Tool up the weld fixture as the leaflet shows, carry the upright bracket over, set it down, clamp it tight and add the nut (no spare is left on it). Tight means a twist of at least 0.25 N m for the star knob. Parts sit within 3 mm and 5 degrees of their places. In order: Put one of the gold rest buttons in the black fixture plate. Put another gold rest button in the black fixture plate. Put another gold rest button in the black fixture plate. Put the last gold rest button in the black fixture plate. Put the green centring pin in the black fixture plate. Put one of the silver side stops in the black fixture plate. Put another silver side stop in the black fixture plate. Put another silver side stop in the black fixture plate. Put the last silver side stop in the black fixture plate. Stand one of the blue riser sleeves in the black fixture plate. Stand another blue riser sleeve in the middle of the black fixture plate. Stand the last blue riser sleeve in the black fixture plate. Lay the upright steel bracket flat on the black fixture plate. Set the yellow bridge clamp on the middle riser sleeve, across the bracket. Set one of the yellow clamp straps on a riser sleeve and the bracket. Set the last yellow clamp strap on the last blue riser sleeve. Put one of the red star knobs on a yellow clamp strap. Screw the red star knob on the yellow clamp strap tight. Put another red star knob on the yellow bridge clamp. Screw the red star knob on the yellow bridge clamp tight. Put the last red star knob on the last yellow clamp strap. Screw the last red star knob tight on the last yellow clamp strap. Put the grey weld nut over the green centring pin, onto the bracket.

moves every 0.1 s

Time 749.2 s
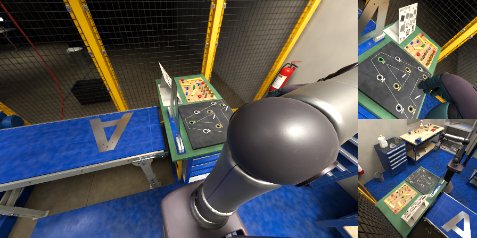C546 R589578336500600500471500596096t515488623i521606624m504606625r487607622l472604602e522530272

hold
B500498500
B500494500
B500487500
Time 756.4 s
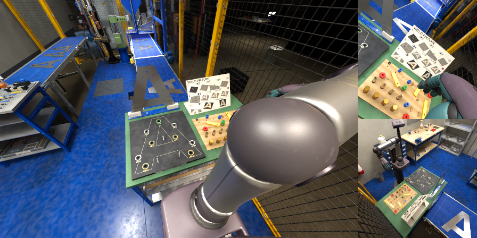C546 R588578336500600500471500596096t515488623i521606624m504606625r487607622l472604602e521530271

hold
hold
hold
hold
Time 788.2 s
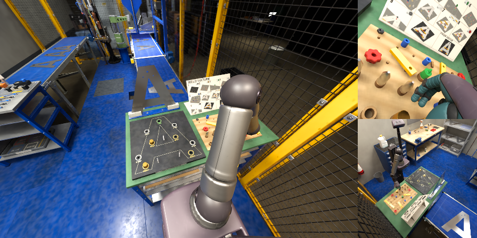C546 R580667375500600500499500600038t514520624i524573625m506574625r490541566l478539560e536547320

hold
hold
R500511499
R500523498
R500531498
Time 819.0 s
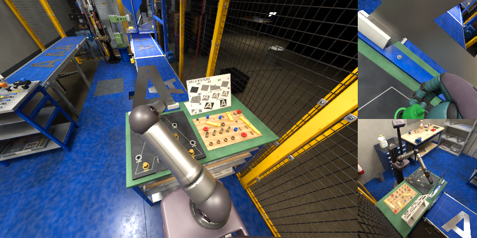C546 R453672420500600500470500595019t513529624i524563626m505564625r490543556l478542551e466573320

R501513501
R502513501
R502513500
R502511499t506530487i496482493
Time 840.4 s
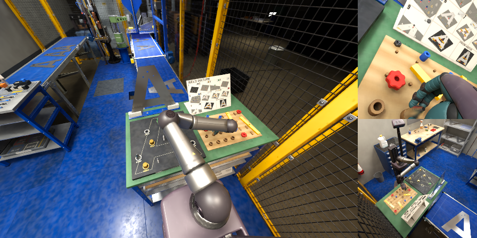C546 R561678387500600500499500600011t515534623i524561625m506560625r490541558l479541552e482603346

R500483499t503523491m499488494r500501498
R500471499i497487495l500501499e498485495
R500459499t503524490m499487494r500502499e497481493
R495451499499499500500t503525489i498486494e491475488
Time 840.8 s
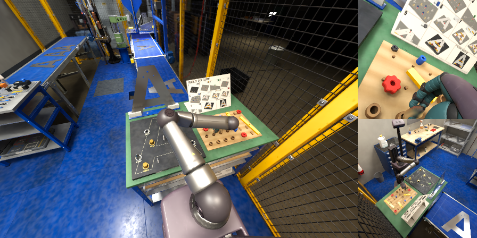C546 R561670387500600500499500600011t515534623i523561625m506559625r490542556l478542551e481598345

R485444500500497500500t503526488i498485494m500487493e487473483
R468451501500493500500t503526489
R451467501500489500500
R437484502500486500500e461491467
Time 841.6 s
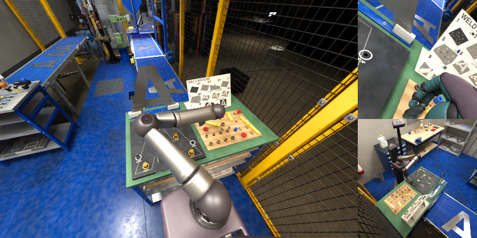C546 R529653388500600500475500597011t515534623i524561625m507560625r490543556l478542551e461589326

R427499502500483501500e469500461
R427499502500484501500e473501462
R427499502500484501500e476502463
R427499502500483500500e480501465
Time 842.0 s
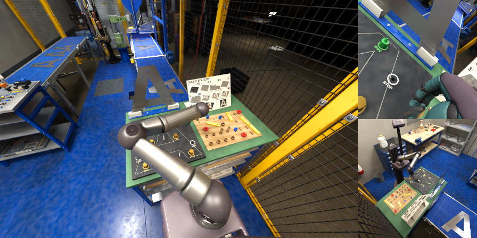C546 R505653390500600500458500591011t515534623i524561625m507560625r490543556l478542551e451590313

R428499502500483500500e482503467
R428499502500483500500e484503469
R428499502500484501500e486504472
R427499502500484501500e488504475
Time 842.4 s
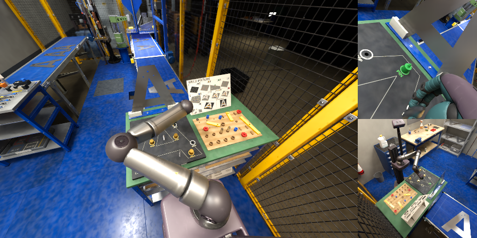C546 R481653391501600500441500581011t515534623i524561625m507560625r490543556l478542551e446591303

R427499503500484501500e490505479
R428499502500484501500e492505482
R428499502500483501500e494504486
R429503502500484500500e495507491
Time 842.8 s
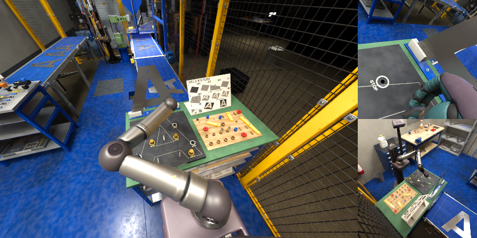C546 R457653392500600500427500569011t515534623i524561625m507560625r490543556l478542551e443592296

R431509502500484500500e495511494
R440521501500486501500e494518497
R455534501501490501500
R472542500501494501500
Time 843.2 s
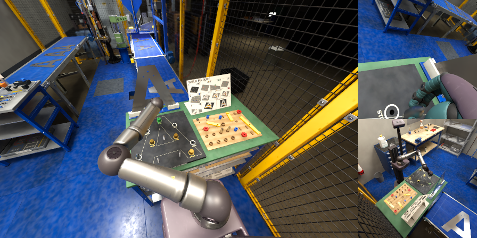C546 R437659392501600499417501556011t515534623i524561625m507560625r490543556l478542551e441597295

R486542500
R495532500
R500519499
hold
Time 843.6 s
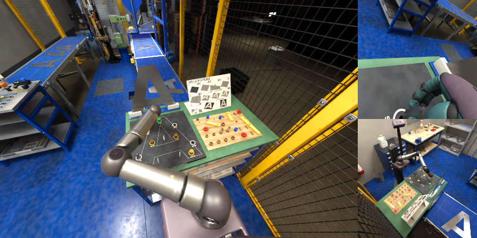C546 R433670393500600500416500554011t515534623i524561625m507560625r490543556l478542551e440602296

hold
R501500499500499500500
hold
hold
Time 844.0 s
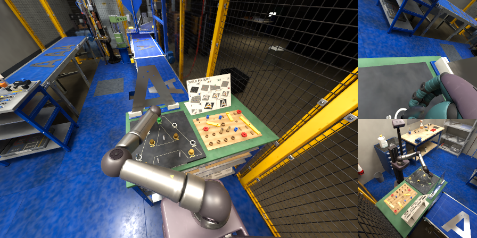C546 R433672393500600500415500553011t515534623i524561625m507560625r490543556l478542551e440603297

R502502501
R503505502
R503509502
R503509501
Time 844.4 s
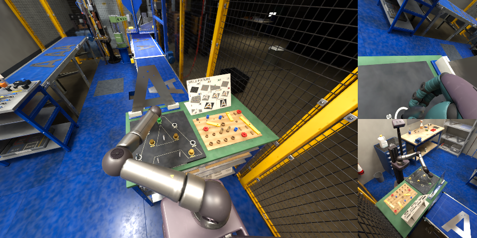C546 R433673393500600500415500553011t515534623i524561625m507560625r490543556l478542551e441604297

R502506500
hold
hold
hold
hold
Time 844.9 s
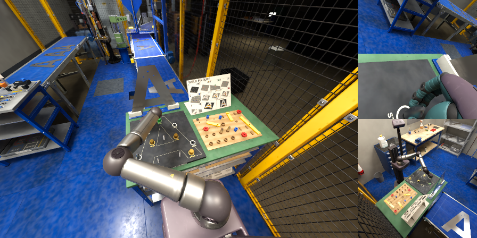C546 R433675393500600500415500553011t515534623i524561625m507560625r490543556l478542551e441604298

hold
R502499500
hold
hold
R502502499
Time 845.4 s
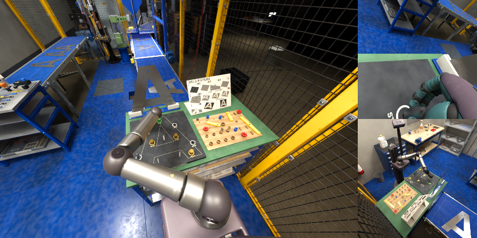C546 R433675393500600500415500553011t515534623i524561625m507560625r490543556l478542551e441604298

R502505499
R502507499
R502507500e499508501
R502505500
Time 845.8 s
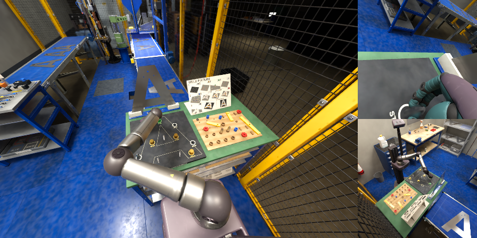C546 R433678393500600500415500553011t515534623i524561625m507560625r490543556l478542551e441606298

hold
hold
hold
Rt501513496i498492498m499493497
Rt499500500i500499500m500499500
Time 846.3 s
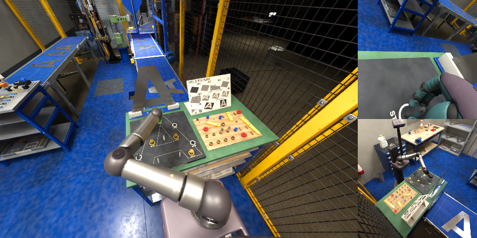C546 R433678394500600500415500553011t516534623i524561625m507560625r490543556l478542551e440607298

Rt500498500i500502500m500502500
Rt500496500i500504500m500504500
R501500499t500496500i500504500m500505500
hold
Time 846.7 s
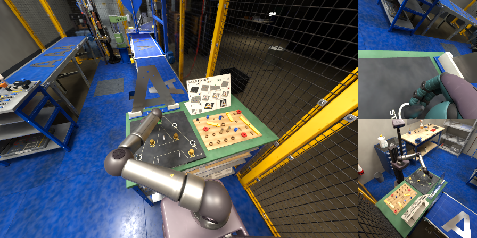C546 R434678394500600500415500553020t515530624i525565625m506564625r490543556l478542551e440607298

hold
Rt500499500m500501500r500498504l500498504
R501492499t500494501i499504500m500505500l500499503
R501480499m500505500r500498507l501498505
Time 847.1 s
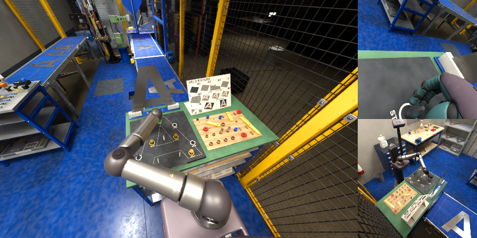C546 R433678393500600500415500553025t515527624i524567625m507567625r490541559l478540554e440607298

R501464500i499504500r500500504l500500503
R502452500t500498500r500500504l500500503e503478496
R511448499500502500500l500500502e504476496
R527453499500505500500r500500502e504477496
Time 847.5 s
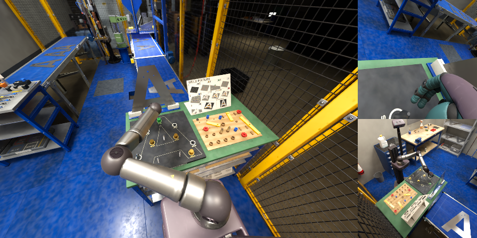C546 R434665393500600500416500554033t515523624i523571625m507571625r490541564l478540557e441600297

R544464499500509500500l500500501e505480500
R558478499500512500500r500499501l500500501e505485503
R566490498500513500500e506490508
R570496498500514500500r500499501l501499501e507493513
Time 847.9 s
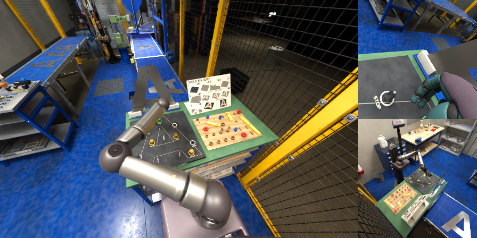C546 R450656393500600500422500563033t515523624i523571625m507571625r490540565l478540559e443594297

R572497499500514500500e508495517
R572497499499514500500e509495520
R572498498499514500500e511496523
R571498498500514500500e513495525
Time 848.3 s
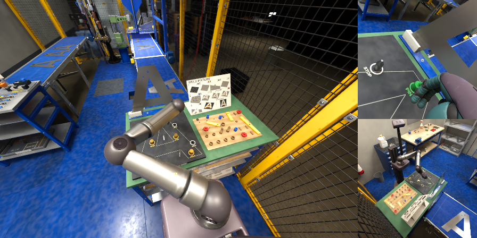C546 R473655393500600500433500575033t515523624i523571625m507571625r490540566l479539559e446592303

R572498498500514500500e514496527
R572497498500514500500e516497530
R572498498500514500500e519497532
R571498498500514500500e521498533
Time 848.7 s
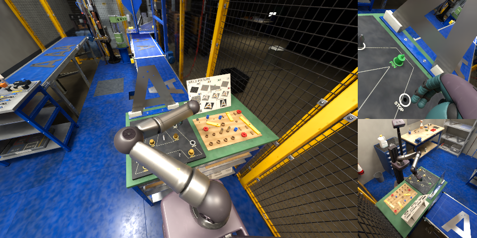C546 R493655393500600500444500583033t515523624i523571625m507571625r490540566l479539559e451591313

R571498498500514500500e525498535
R571498498500515500500e528499536
R572498499500515499500e530499536
R572498499500514499500e534500537
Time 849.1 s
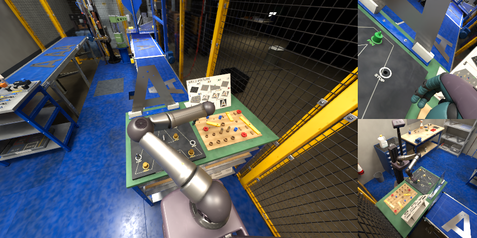C546 R519654392499600500461499592033t515523624i523571625m507571625r490540566l479539559e459590324

R572498499500514499500e535501536
R572498498500514500500e539501536
R571498498500514500500e541502534
R571498498500514500500e543502532
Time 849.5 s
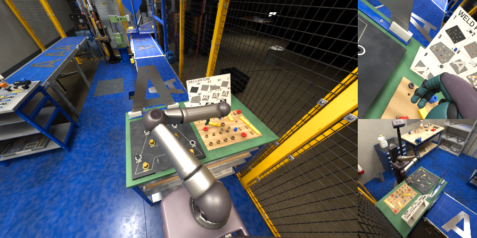C546 R542654392500600500476500597033t515523624i523571625m507571625r490540566l479539559e471590336

R571499498500514500500e545502530
R571499498500515500500e547503528
R566507498500514500500e545508526
R557519498500512500500e539515523
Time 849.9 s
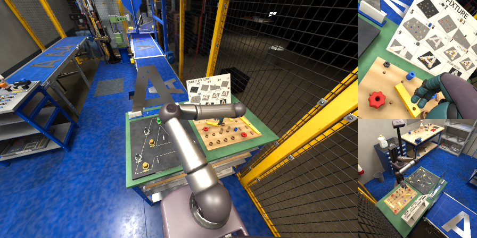C546 R565654392499600500492500600033t515523624i523571625m507571625r490540566l479539559e486591346

R542530498500508499500
R525534498500505499500
R512528498
R504517499
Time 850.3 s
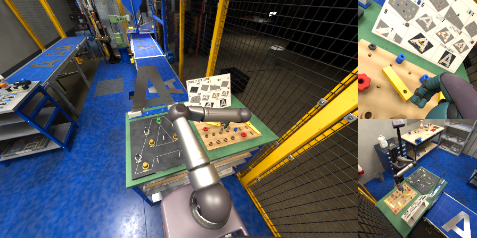C546 R575664392500600499499501600033t515523624i523571625m507571625r490540566l479539559e494597350

hold
R500502499
hold
hold
hold
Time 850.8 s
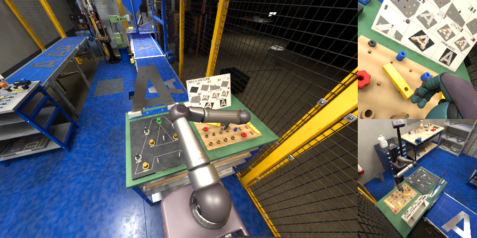C546 R576666392500600500499500600033t515523624i523571625m507571625r490540566l479539559e495597351

hold
hold
R499500499
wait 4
R500511498
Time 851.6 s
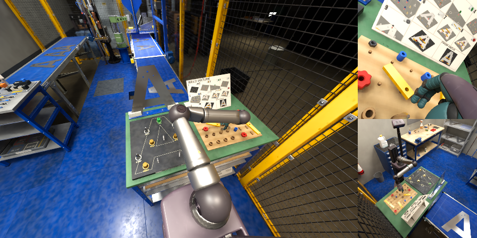C546 R575666392500600500499500600033t515523624i523571625m507571625r490540566l479539559e494598351

R500523497
R500531497e503519505
R501531498
R501522498
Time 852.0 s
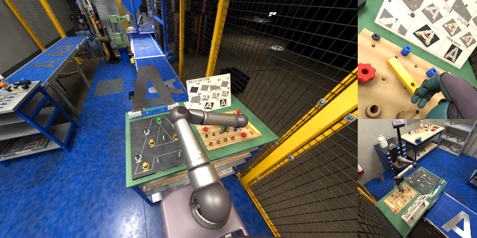C546 R575673391500600500499500600033t515523624i523571625m507571625r490540566l479539559e495602352

hold
hold
R500500499t500506500i500494500m500494500
Rt500512500i500488500m500488500
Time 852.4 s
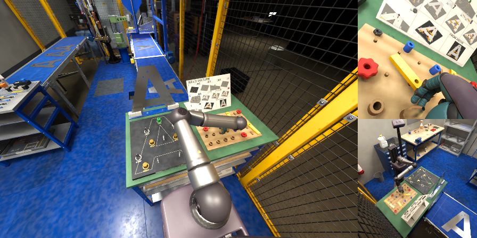C546 R575678391500600500499500600033t515523624i523571625m507570625r490540566l479539559e495604352

Rt500512500i500487500m500488500
Rt500503499i500498499m500498499
Rt501510496i499496497m499497497r500501498l500500499
Rt503522491i498491496m499492495r500500497l500500497
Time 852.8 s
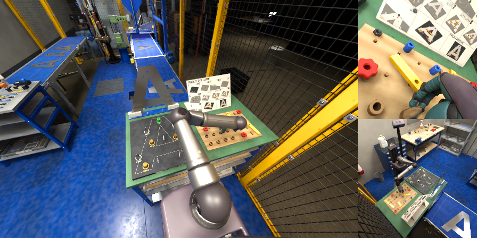C546 R575678391500600500499500600014t515532624i524562625m506561625r490540566l479539559e495604352

Rt503527488i498487495m499488494l501500497
Rt503524490i498486495r500500497
Rt502524490i498484495m500488495r500500497l501501497
Ri497484494
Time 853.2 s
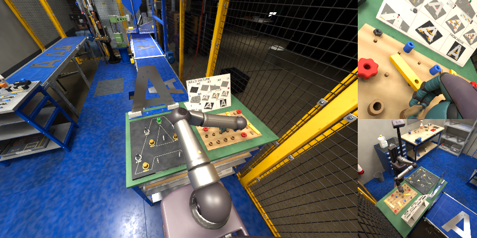C546 R575678391500600500499500600011t515535623i524562625m506560624r491540562l479539556e495604352

Rr499500497l500500498
Rr499500497l500500498
hold
R500494499
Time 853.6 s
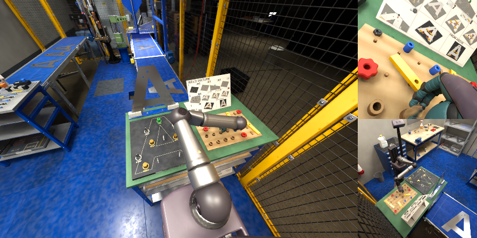C546 R575678391500600500499500600011t515535623i524562625m506560624r490540558l479540553e495604352

R500484499r500501498l500501499
R500471499
R500459499e495480494
R494450500500499500500r500502499l500501499e492476491
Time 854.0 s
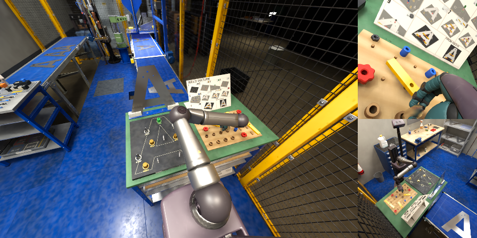C546 R575670391500600500499500600011t515535623i524561625m506560624r490541557l478541552e495599351

R485445502500497500500e485476488
R469451505500494500500
R452467508500491500500
R439483511500488501500
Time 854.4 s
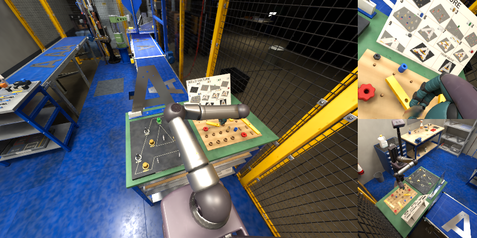C546 R567655393500600500494500600011t515535623i523561625m506560624r490542556l478542551e487592347

R432493513500487500500e457496475
R430497513500486500500e457500474
R428499513500486500500e458502472
R428499513500486501500e461500471
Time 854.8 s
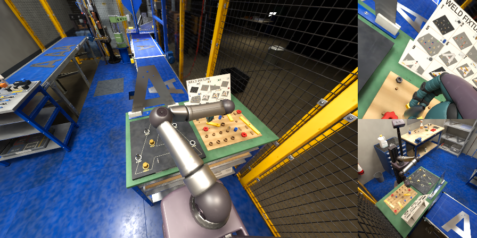C546 R545653397501600500479500598011t515535623i523561625m506560624r490542556l478542551e474591338

R428499513500486501500e465500471
R429499513500486501500e468501472
R429499513500486500500e470503472
R429499513500487500500e473503473
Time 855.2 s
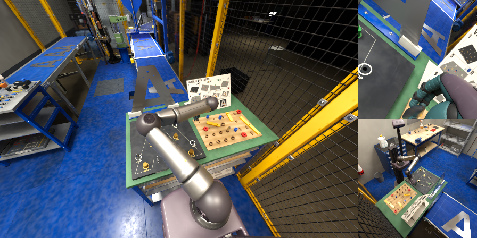C546 R524653401500600500466500594011t515535623i523561625m506560624r490542556l478542551e463591329

R429499513500487500500e477503475
R430503513500487501500e480504478
R432510512500487501500e482509481
R441521511501488501500e485515487
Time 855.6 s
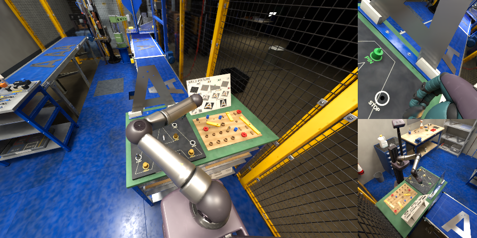C546 R498654407500600499450501587011t515535623i523561625m506560624r490542556l478542551e456593321

R455534508501491500500
R472541505501494500500
R486542502
R495532500
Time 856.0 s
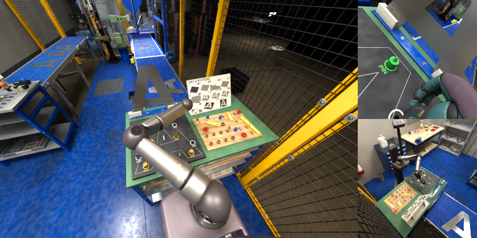C546 R486666409501600500443500582011t515535623i523561625m506560624r490542556l478542551e452599319

R500519499500500501500
hold
hold
hold
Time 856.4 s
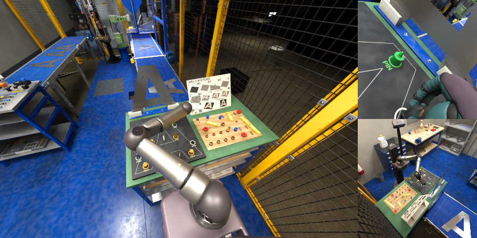C546 R485671409500600500443500582011t515535623i523561625m506560624r490542556l478542551e452601320

hold
hold
hold
hold
R502498500
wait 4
R501504500
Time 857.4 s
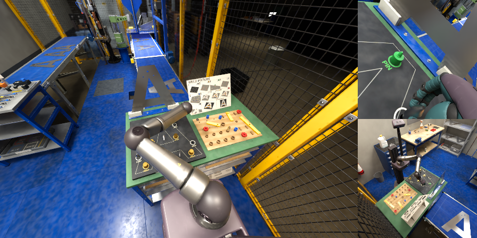C546 R486671409500600500443500582011t515535623i523561625m506560624r490542556l478542551e453601320

R501508501e500509503
R501511501
R501511501
hold
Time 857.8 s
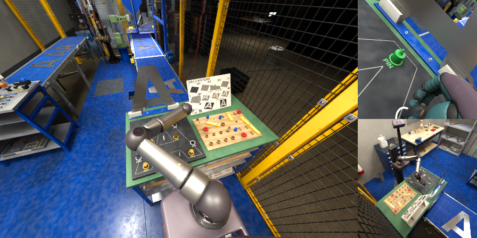C546 R486674409500600500443500582011t515535623i523561625m506560624r490542556l478542551e452603321

hold
hold
hold
R502503499
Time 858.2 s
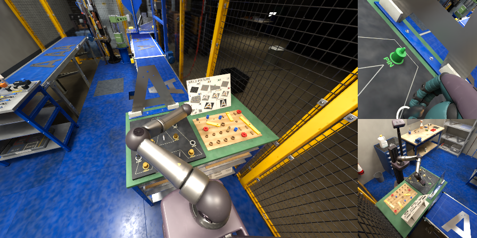C546 R486675410500600500443500582011t515535623i523561625m506560624r490542556l478542551e452604321

R502506499
R501508499
R501507499
hold
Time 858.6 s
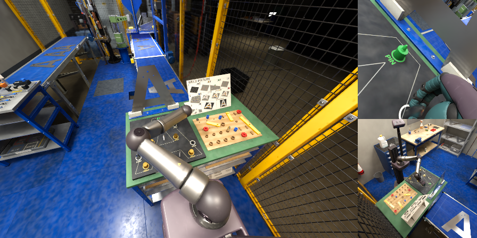C546 R486678409500600500443500582011t515535623i523561625m506560624r490542556l478542551e453605321

hold
hold
R501501500t501513496i499492498m500494498
Rt500501500i500500501m500499500
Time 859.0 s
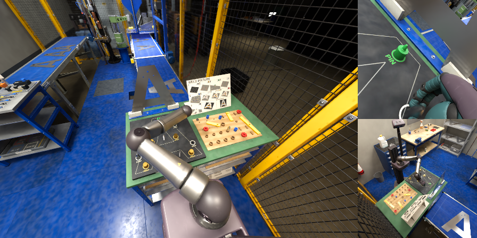C546 R486678410500600500443500582012t515534623i524561625m506560624r490542556l478542551e452605322

Rt500498500i500502500m500502500
Rt500497500i500504500m500505500
Ri500504499
Ri500502500
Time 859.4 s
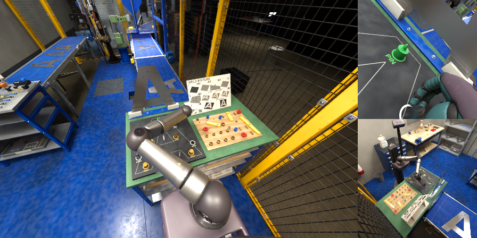C546 R486678410500600500443500582020t515531624i524566625m506564624r490542556l478542551e453605322

hold
Ri500499500
R501492499t500494500i500504500m500505500r500498503l501498502
R501479499t500493500i500505500r500498506l501498505
R502462499m500505501r500500505l500499504e500483495
